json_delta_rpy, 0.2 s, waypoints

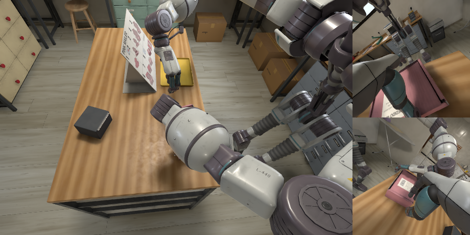R 596 -248 1004, 0 3 -100, -4 100 3, 32, tips 21 32 153, 30 84 155, 6 84 154. L 560 -28 884, 0 0 -100, 100 5 0, 119, tips 21 45 130, 30 -160 130, 6 -160 131. Base. Camera 774 295 1574, -21 -52 -83, -96 29 6

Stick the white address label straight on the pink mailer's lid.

{"right": {"position": {"x": 0.3, "y": 0.5, "z": -0.3}, "grip": 0.28, "thumb": {"thumb_x": -0.2, "thumb_y": 0.0, "thumb_z": -0.1}, "index": {"index_x": 0.0, "index_y": -0.1, "index_z": 0.0}, "middle": {"middle_x": 0.0, "middle_y": 0.2, "middle_z": 0.1}}, "left": {"position": {"x": 1.0, "y": -1.0, "z": -7.0}, "rotation": {"roll": 0.0, "pitch": -0.1, "yaw": 0.0}, "thumb": {"thumb_x": 0.1, "thumb_y": 0.1, "thumb_z": 0.0}, "index": {"index_x": -0.1, "index_y": 0.3, "index_z": -0.8}, "middle": {"middle_x": 0.0, "middle_y": 0.2, "middle_z": -0.4}}}
